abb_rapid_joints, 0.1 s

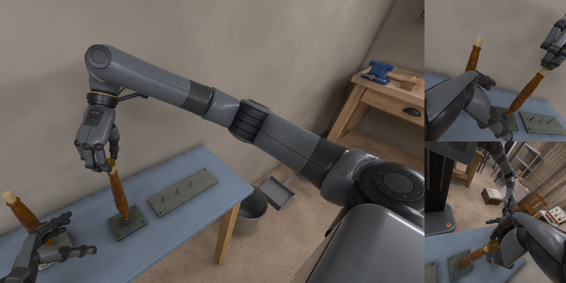R joints 81 27 -45 65 110 -99 -68, 581 26 285, 0 0 -100, -59 80 0, 24, tips 16 22 123, 25 64 124, 6 61 125, -13 40 67. L joints 9 73 -33 109 -62 12 -166, 532 151 161, 11 -86 -51, -99 -13 0, 96, tips 17 13 122, 29 -106 123, 6 -107 125, -18 -107 121. Torso joints 580. Base. Camera 156 132 676, 51 -59 -63, -70 -71 9
T_ROB_R: MoveAbsJ [80.6,26.6,-45.5,65.5,109.5,-99.1,-67.6], vmax, fine, tool0;
T_ROB_R: g_MoveTo 23.7;
T_ROB_R: Set_thumb [16.4,22.1,123.3];
T_ROB_R: Set_index [25.0,63.5,124.4];
T_ROB_R: Set_middle [5.6,61.2,125.2];
T_ROB_R: Set_ring [-13.1,40.4,66.5];
T_ROB_L: MoveAbsJ [8.6,73.5,-33.5,109.0,-61.8,11.8,-165.5], vmax, fine, tool0;
T_ROB_L: g_MoveTo 96.0;
T_ROB_L: Set_thumb [16.9,12.7,122.0];
T_ROB_L: Set_index [29.1,-106.0,123.5];
T_ROB_L: Set_middle [5.6,-106.9,124.6];
T_ROB_L: Set_ring [-18.0,-107.0,121.0];
Set_torso [579.8];
Set_base [0.0,0.0,0.0];

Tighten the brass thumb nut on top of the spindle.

T_ROB_R: MoveAbsJ [77.8,30.9,-45.6,73.3,108.1,-92.2,-57.0], vmax, fine, tool0;
T_ROB_R: g_MoveTo 22.1;
T_ROB_R: Set_thumb [16.5,22.0,123.3];
T_ROB_R: Set_index [25.0,62.0,124.4];
T_ROB_R: Set_middle [5.6,60.6,124.1];
T_ROB_R: Set_ring [-13.2,40.2,66.2];
T_ROB_L: MoveAbsJ [8.8,73.5,-33.8,109.0,-62.0,11.6,-165.3], vmax, fine, tool0;
Set_torso [580.6];
